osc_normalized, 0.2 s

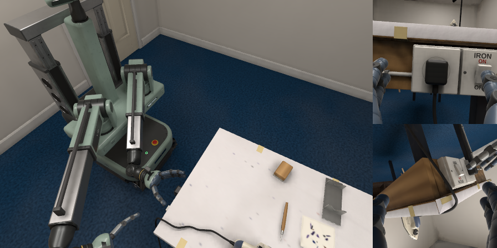R 610 -518 707, 53 73 -43, -70 67 25, 126, tips 0 -75 146, 12 74 147, -12 74 147. L 599 -287 653, 94 1 33, 0 -100 1, 126, tips 0 75 145, 12 -73 147, -12 -72 146. Camera 827 -564 1524, -32 54 -78, 86 51 0

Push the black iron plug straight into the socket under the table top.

[0.000, 0.000, 0.000, 0.000, 0.000, 0.000, -1.00, 0.000, 0.000, 0.000, 0.000, 0.000, 0.000, 0.000, 0.000, 0.000, -0.074, 0.012, 0.000, 0.000, 0.000, 0.000, -1.00, 0.000, 0.000, 0.000, 0.000, 0.000, 0.000, 0.000, 0.000, 0.000]
